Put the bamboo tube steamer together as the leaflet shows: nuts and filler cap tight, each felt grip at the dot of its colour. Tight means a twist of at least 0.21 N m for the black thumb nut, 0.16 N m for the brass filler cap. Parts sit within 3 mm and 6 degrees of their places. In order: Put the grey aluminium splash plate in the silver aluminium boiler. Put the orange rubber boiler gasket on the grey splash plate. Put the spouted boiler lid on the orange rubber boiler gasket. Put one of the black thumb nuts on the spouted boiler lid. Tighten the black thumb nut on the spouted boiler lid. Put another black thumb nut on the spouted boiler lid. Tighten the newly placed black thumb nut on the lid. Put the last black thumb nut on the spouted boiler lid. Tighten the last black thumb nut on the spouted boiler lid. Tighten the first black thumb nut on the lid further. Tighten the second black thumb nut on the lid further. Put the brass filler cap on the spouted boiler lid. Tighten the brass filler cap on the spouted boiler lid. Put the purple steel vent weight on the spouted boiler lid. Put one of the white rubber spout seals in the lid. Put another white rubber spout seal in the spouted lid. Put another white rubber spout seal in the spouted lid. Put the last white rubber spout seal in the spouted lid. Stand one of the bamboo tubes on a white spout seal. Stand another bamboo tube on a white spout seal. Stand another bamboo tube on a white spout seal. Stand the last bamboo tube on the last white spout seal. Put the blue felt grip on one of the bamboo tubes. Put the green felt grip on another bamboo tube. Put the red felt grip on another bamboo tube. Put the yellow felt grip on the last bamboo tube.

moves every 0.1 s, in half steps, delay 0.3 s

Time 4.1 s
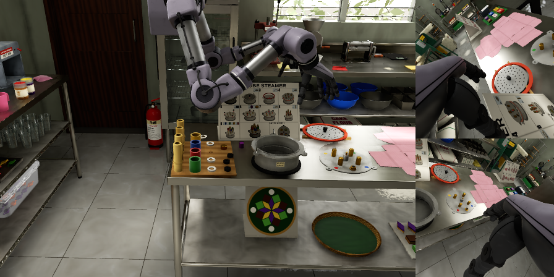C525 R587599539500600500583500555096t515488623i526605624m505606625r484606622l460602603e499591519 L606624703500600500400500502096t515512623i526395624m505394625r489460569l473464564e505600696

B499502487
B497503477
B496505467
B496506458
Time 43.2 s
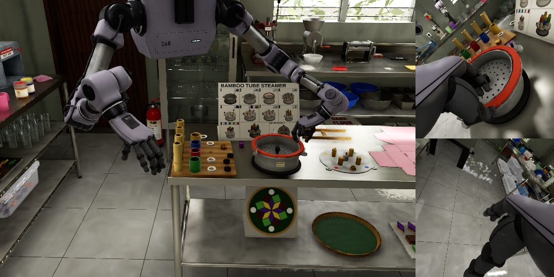C525 R456619464500600500589500455096t515488623i526605624m505606625r484606622l460602603e395611531 L604671613489599500599511498029t515475624i522431625m505431625r489460566l473463559e578596656

L496468500
L498490499499500497500
hold
hold
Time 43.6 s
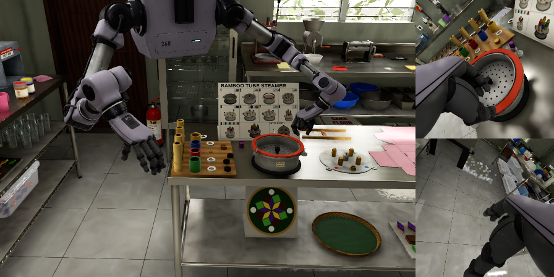C525 R456619465500600500589500455096t515488623i526605624m505606625r484606622l460602603e395611531 L604662613500600500600500498029t515475624i522431625m505431625r489460566l473463559e584580667

hold
hold
L537514503t500503500i500497500m500497500
L574530505
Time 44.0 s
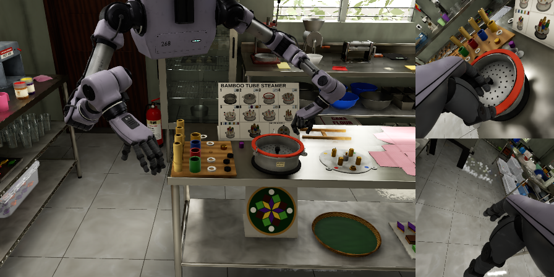C525 R456619464500600500589500455096t515488623i526605624m505606625r484606622l460602603e395611531 L604662613500600500600500498029t515475624i522431625m505431625r489460566l473463559e584580667

L596542507m500498500
L599544509501500498500
L590540509501494498500
L574530505501490498500
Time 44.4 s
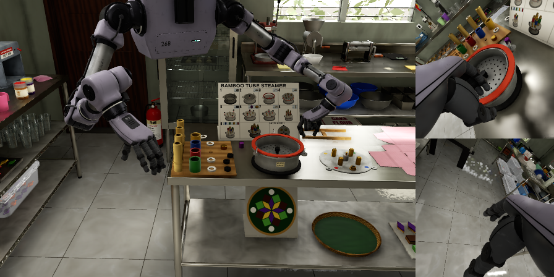C525 R456619465500600500589500455096t515488623i526605624m505606625r484606622l460602603e395611531 L613666614500600499600500498033t515477624i523429625m505429625r489460566l473462559e583587661

L550520504504480497500
L529510501504468497500
L519506503503462499500
L514504503501460498500
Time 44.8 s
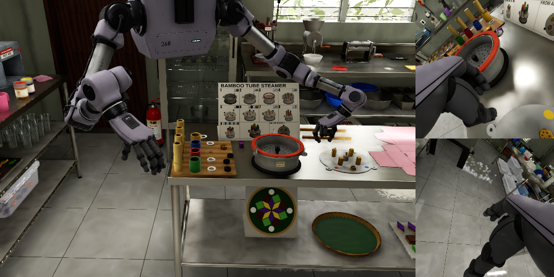C525 R456619464500600500589500455096t515488623i526605624m505606625r484606622l460602603e395611531 L632673616499600499600501506034t515478624i523428625m505429625r489460566l473462559e586595633

L514504499501460498500
L512506504501460498500
L513504500498460499500
L512504502498462499500
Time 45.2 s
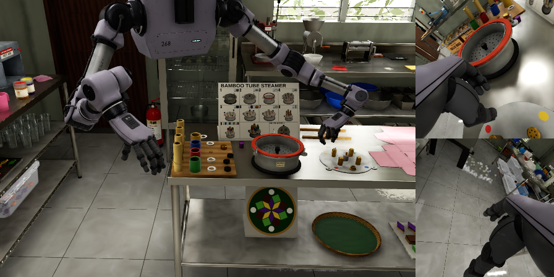C525 R456619464500600500589500455096t515488623i526605624m505606625r484606622l460602603e395611531 L634674616500600500595500531034t515478624i523428625m505429625r489460566l473462559e588593632

L512504502500460500500
L512504502500460500500
L511504501498460499500
L511504501498460499500
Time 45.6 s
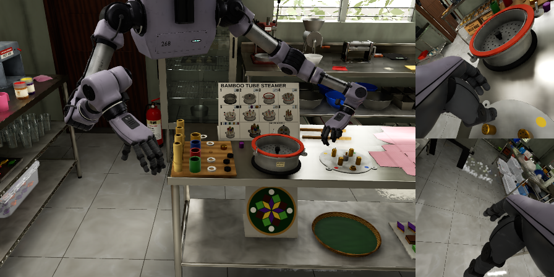C525 R456619464500600500589500455096t515488623i526605624m505606625r484606622l460602603e395611531 L637675616500600500582500557034t515478624i523428625m505429625r489460566l473462559e589591635

L511504501500462500500
L512504499500462500500
L511506501498460499500
L510506503498460499500
